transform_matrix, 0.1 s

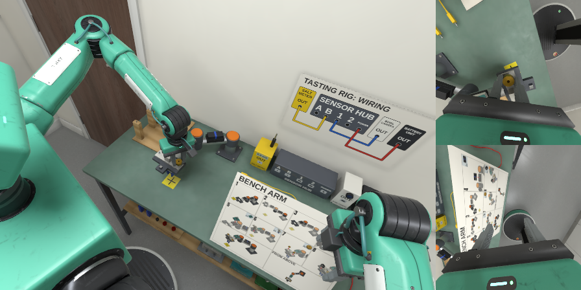R 441 -460 367, -1 0 -100, -81 -59 1, 70. L 455 59 186, 1 -1 -100, -94 33 -1, 25. Base. Camera 140 -346 880, 52 39 -76, 69 -72 10
right matrix: 0.592 -0.806 -0.008 0.441 -0.806 -0.592 0.000 -0.460 -0.005 0.007 -1.000 0.367; gripper: 0.070
left matrix: -0.327 -0.945 0.009 0.455 -0.945 0.327 -0.005 0.059 0.002 -0.010 -1.000 0.186; gripper: 0.025
base: 0.000 0.000 0.000

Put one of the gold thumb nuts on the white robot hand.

right matrix: 0.592 -0.806 -0.008 0.441 -0.806 -0.592 0.000 -0.460 -0.004 0.006 -1.000 0.367
left matrix: -0.327 -0.945 0.009 0.455 -0.945 0.327 -0.005 0.059 0.002 -0.010 -1.000 0.182; gripper: 0.015
